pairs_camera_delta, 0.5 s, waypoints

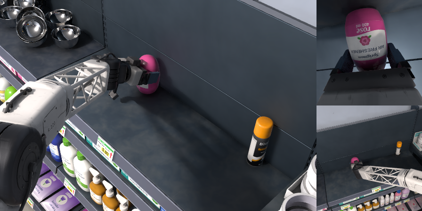R -43 -117 1416, 66 -8 75, -68 -51 54, 83. Camera 956, 2 -74 -67

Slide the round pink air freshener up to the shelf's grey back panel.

position x=+137 y=+99 z=-106 rotation rx=+0.2 ry=+0.1 rz=-0.1 grip=-6
